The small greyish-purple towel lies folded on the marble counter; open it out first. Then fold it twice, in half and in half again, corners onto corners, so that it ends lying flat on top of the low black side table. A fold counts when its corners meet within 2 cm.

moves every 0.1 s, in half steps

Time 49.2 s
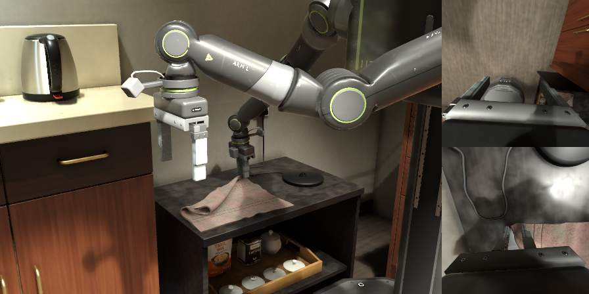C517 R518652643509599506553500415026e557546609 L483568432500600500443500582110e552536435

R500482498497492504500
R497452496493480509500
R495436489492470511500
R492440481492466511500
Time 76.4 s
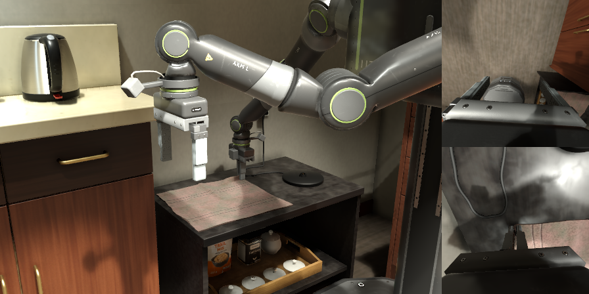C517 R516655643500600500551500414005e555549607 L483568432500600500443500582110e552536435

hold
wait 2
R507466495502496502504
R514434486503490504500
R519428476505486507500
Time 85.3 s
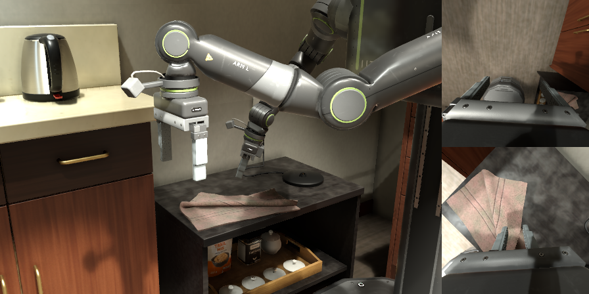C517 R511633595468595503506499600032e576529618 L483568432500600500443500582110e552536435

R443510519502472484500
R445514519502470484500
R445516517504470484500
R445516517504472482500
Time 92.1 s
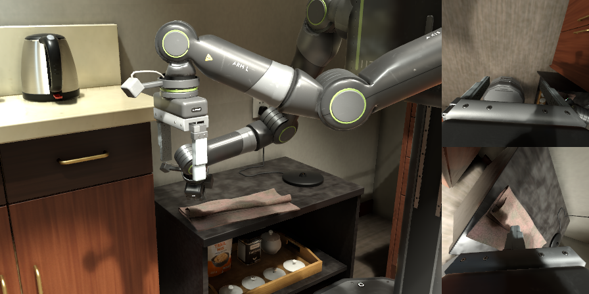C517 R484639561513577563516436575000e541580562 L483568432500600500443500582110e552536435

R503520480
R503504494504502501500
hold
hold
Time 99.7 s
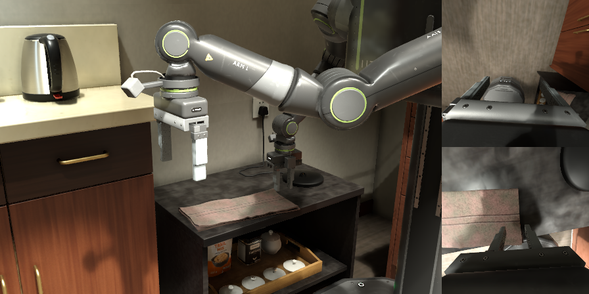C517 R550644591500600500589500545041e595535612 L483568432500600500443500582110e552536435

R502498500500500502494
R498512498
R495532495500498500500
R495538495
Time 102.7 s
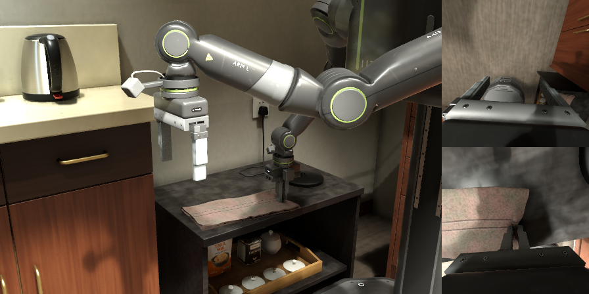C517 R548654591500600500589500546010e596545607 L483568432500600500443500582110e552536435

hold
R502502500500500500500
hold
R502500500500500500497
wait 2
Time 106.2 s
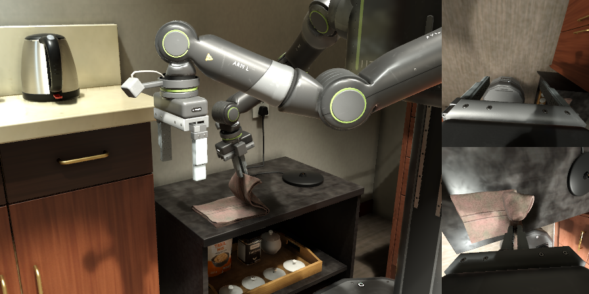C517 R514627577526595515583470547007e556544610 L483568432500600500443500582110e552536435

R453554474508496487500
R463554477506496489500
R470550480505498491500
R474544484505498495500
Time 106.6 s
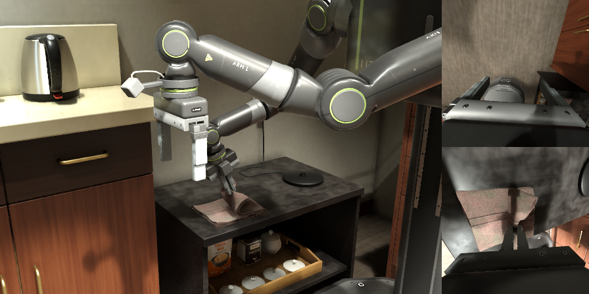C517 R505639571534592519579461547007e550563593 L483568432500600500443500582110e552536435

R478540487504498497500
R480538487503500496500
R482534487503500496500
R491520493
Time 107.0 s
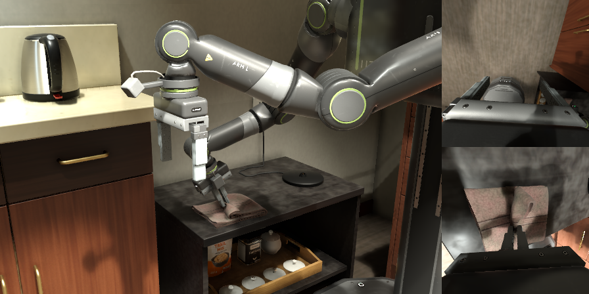C517 R501648569537591521578458547007e545570582 L483568432500600500443500582110e552536435

R498506498
hold
hold
hold
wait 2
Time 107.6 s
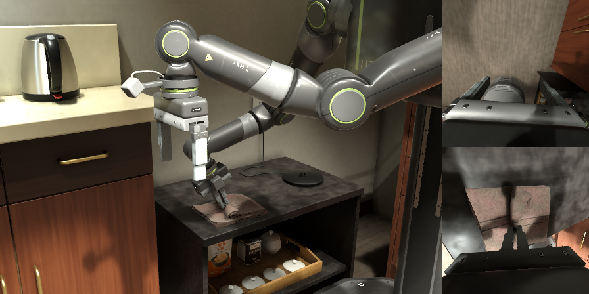C517 R500648569536591521578458547007e544571581 L483568432500600500443500582110e552536435

R497490494498496502500
R491486489496494503500
R489490488496494503500
R491498489496494503500
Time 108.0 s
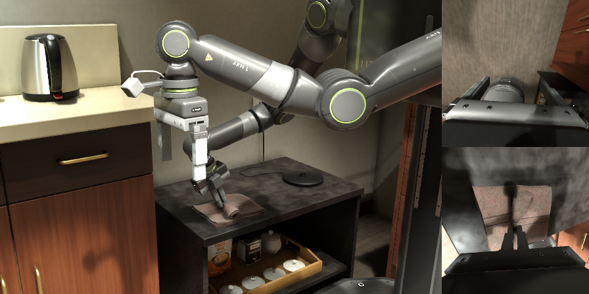C517 R499646567534592520577461551007e544571582 L483568432500600500443500582110e552536435

R493508489496494503500
R495512491496496503500
R497508496497498504500
hold
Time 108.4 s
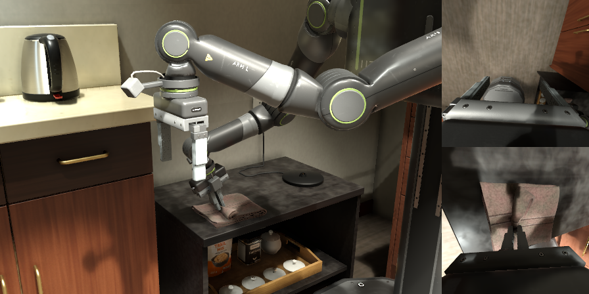C517 R497648565531593518576464554007e544571581 L483568432500600500443500582110e552536435

hold
hold
R502498500
R502498500500500500523
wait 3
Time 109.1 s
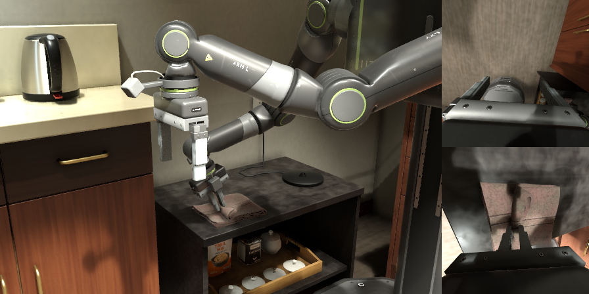C517 R497649565531593518576464554021e544571581 L483568432500600500443500582110e552536435

hold
hold
R493498495497500506500
R474500484492500515500
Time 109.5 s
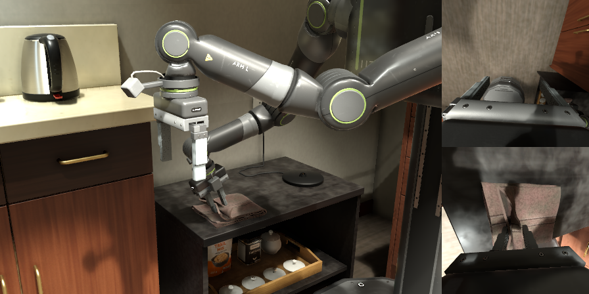C517 R496649565529594518577466554030e544571581 L483568432500600500443500582110e552536435

R463498477487500520500
R461496477487500520500
R470482480489500519500
R484458484492500515500
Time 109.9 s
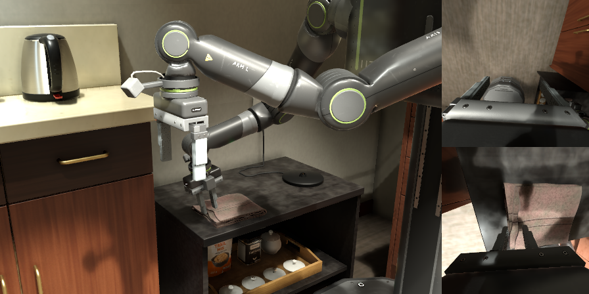C517 R488647560515598509581482557030e544570583 L483568432500600500443500582110e552536435

R499442490494500511520
R511440493494500511500
R531446498495500509500
R560456502495500505500
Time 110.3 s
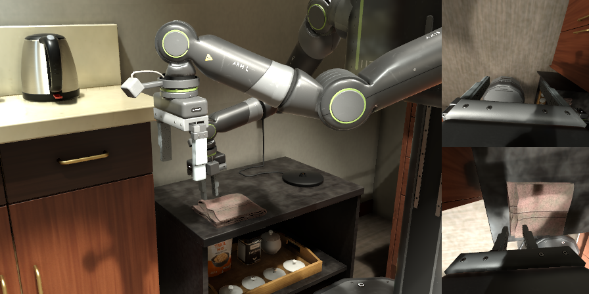C517 R491635558507600505582492557030e548563593 L483568432500600500443500582110e552536435

R582464505497500504500
R590466508497500504500
R592468508497500504500
R592470506498500502500
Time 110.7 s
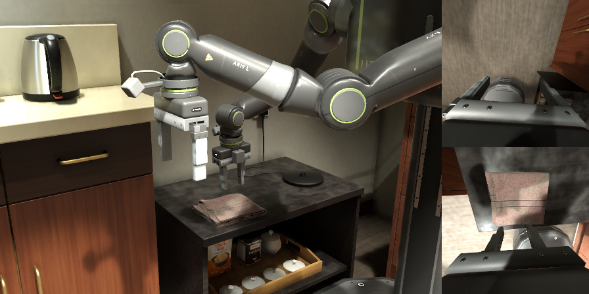C517 R510627560504600503582495557050e561553605 L483568432500600500443500582110e552536435

R592470506498502502500
R592468508497502504500
R594468508497500504500
R594470508497500504500
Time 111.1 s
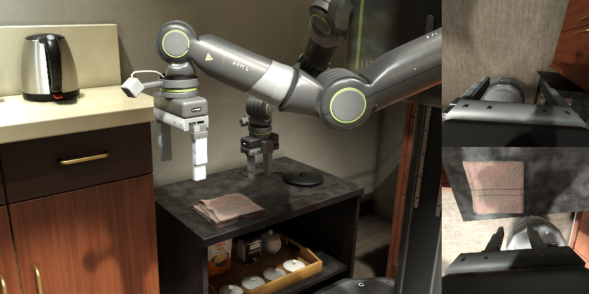C517 R530621562501600501582499557050e576541613 L483568432500600500443500582110e552536435

R572476506
R532488502
R506498499
hold
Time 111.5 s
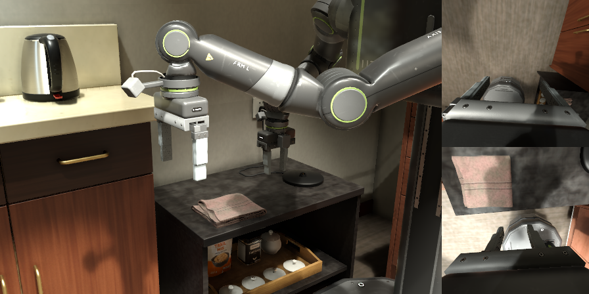C517 R539618563500600500582500557050e583536615 L483568432500600500443500582110e552536435

hold
R465512507500500500494
R425526514500502502500
R411532518
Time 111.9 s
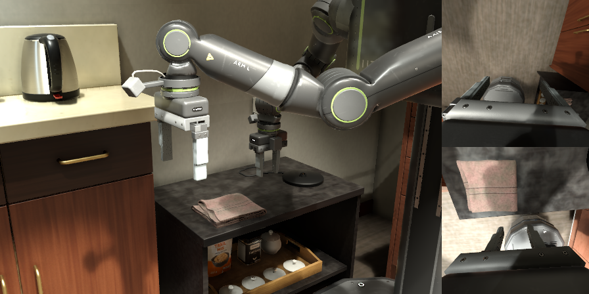C517 R531621564500600500583500556050e576538615 L483567432500600500443500582110e552536435

R413532519500502500500
R413530517500502500494
R415528517500502500500
R419532515500502502494
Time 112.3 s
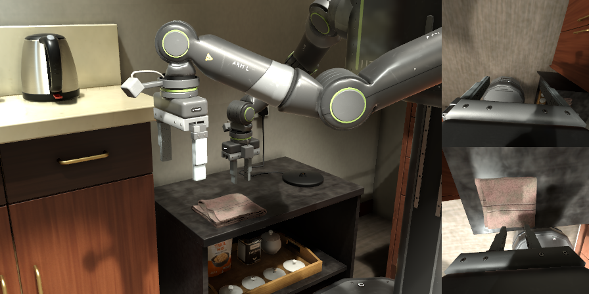C517 R511628568501600500584500555038e562544611 L483568432500600500443500582110e552536435

R426534512500502502500
R436536510
R445538507502502500500
R451540506502504500500
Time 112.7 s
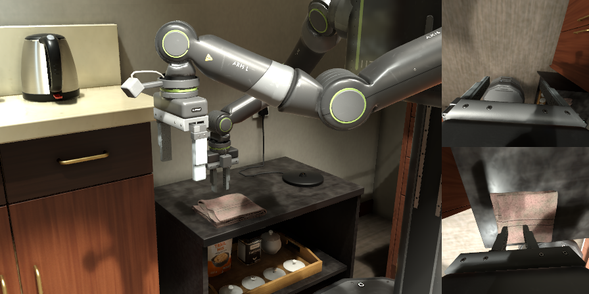C517 R496637570501600500584499554032e555553604 L483568432500600500443500582110e552536435

R457538504
R475524503
hold
hold
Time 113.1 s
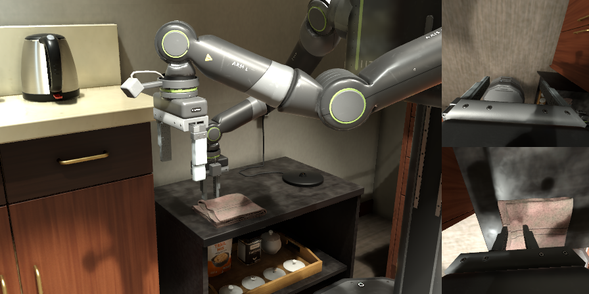C517 R489643571501600500585499553032e551559598 L483568432500600500443500582110e552536435

hold
hold
hold
R502520498
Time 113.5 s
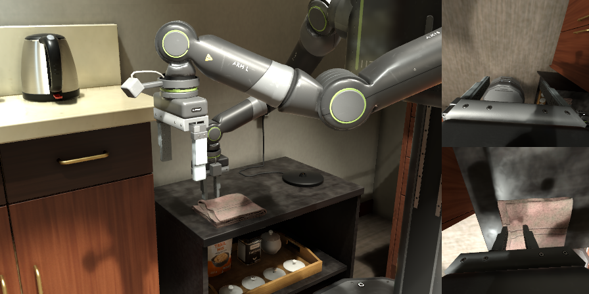C517 R490642571500600500585500553032e551559598 L483568432500600500443500582110e552536435

R503542496
R503542496
R501530496500500502500
R502516498
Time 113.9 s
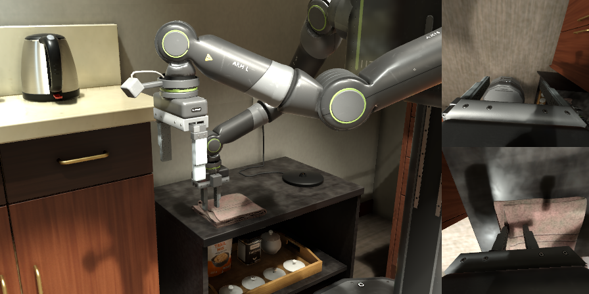C517 R490652570500600500585500553032e552564593 L483568432500600500443500582110e552536435

R502502500500500500497
hold
R500498500500500500494
R500498498500500502494
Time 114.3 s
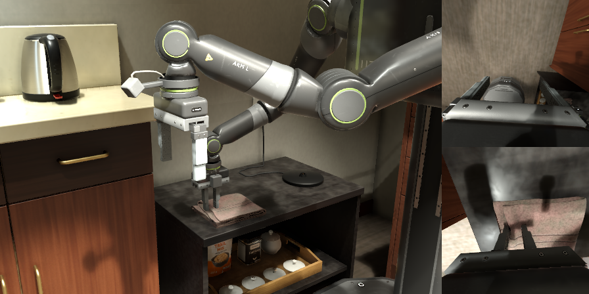C517 R490652570500600500585500553023e552564593 L483568432500600500443500582110e552536435

R500498498500500502494
R502500500500500500494
R502498500500500500494
R502498500500500500494
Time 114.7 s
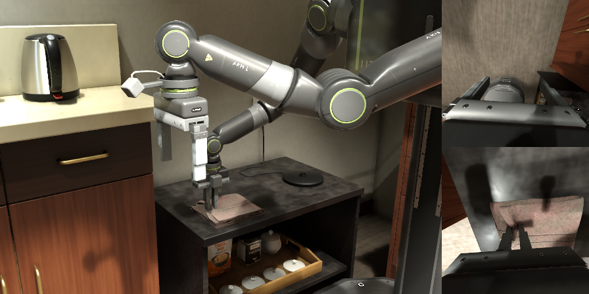C517 R490652570500600500585500553011e552564593 L483568432500600500443500582110e552536435

R502498500500500500495
R500498498500500500497
R500498498500500502497
hold
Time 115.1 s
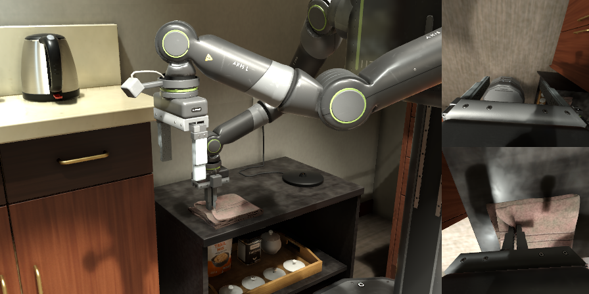C517 R490652570500600500585500553005e552564593 L483568432500600500443500582110e552536435

R502500500500500500497
hold
R502498500
R502498500500500500504
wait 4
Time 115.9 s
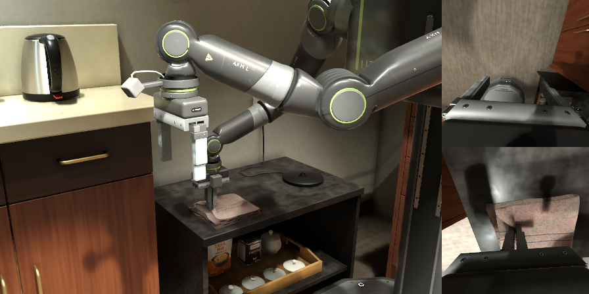C517 R490652570500600500585500553004e552564593 L483568432500600500443500582110e552536435

hold
hold
hold
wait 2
R500484500
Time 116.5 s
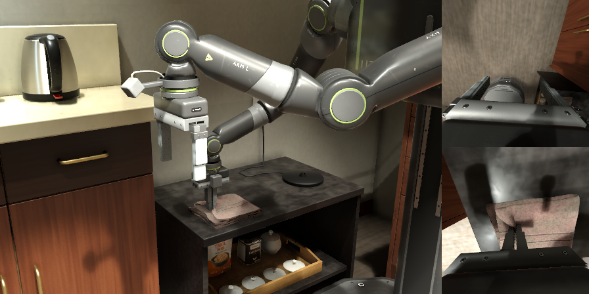C517 R490652570500600500585500553004e552564593 L483568432500600500443500582110e552536435

R498468500
R496466497
R494474497
R487486494
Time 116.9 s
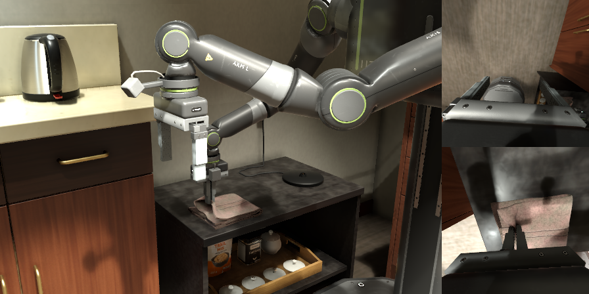C517 R489646570500600500585500553004e551561596 L483568432500600500443500582110e552536435

R483500492
R489516494
R494522497
R500514498
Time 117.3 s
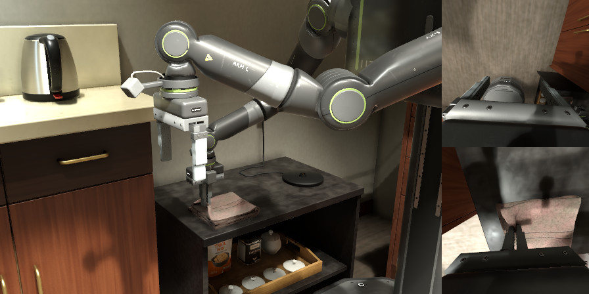C517 R486649569501600500585500553004e548564592 L483568432500600500443500582110e552536435

hold
hold
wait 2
R500498500500500500534
hold
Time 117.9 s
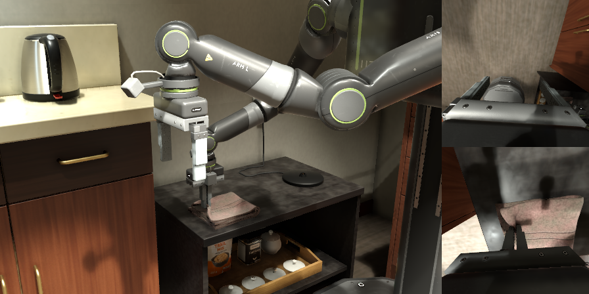C517 R486649569500600500585500553004e549564592 L483568432500600500443500582110e552536435

hold
hold
hold
hold
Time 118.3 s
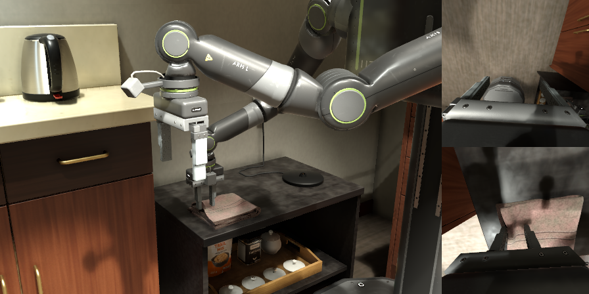C517 R486649569500600500585500553038e548564592 L483568432500600500443500582110e552536435

hold
hold
R499490496
R491478491
R491462489
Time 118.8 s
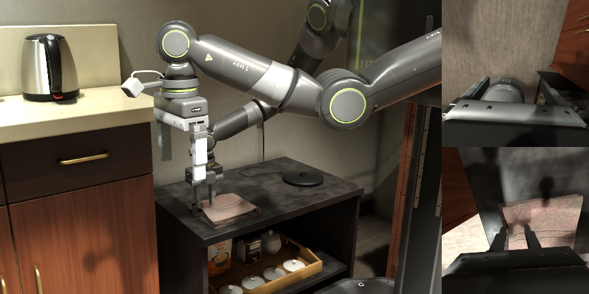C517 R484647568500600500585500553038e548564592 L483568432500600500443500582110e552536435

R497446492
R513442496500500500512
R533446494
R557456494500498500500
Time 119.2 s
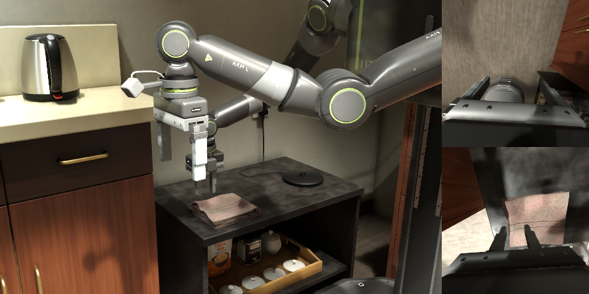C517 R487636566500600500585500553042e548557599 L483568432500600500443500582110e552536435

R575464494
R588468494500498500500
R592470492500498500500
R590472494500498500500
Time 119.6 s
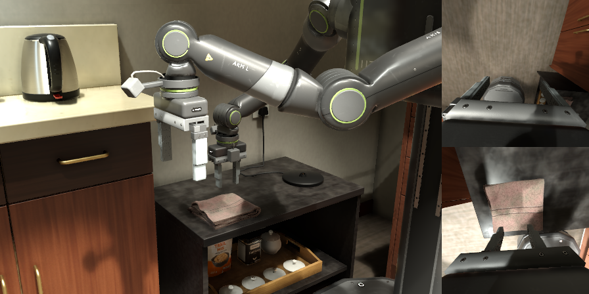C517 R503629565500600500584500554050e559548608 L483568432500600500443500582110e552536435

R590472494500498500500
R590470492500498500500
R592470492500498500500
R592472494
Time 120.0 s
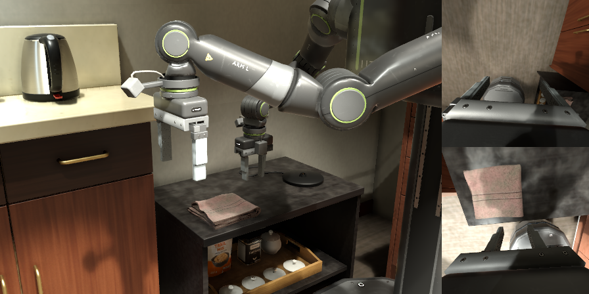C517 R525622564499600500583500556050e572541613 L483568432500600500443500582110e552536435

R590472494498498498500
R569478495
R533490496500498500500
R508498499
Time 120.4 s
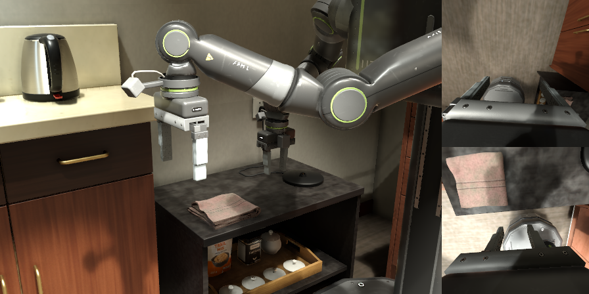C517 R539618563500600500582500557050e583536615 L483567432500600500443500582110e552536435

hold
hold
hold
hold
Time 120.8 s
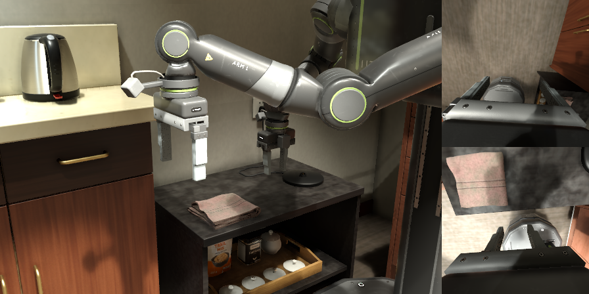C517 R539618563500600500582500557050e583536615 L483568432500600500443500582110e552536435

hold
hold
hold
hold
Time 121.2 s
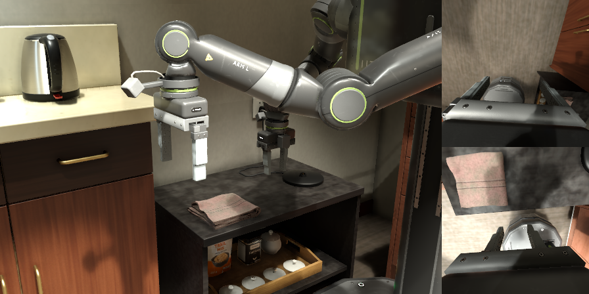C517 R539618563500600500582500557050e583536615 L483568432500600500443500582110e552536435

done
